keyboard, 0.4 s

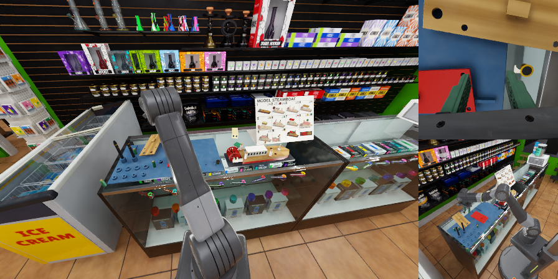R -276 497 723, -4 100 -2, -25 1 97, 48. Head 4 36. Camera 579, 0 59 81, 100 0 0

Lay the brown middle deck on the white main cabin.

> a81 f12 w28 e11
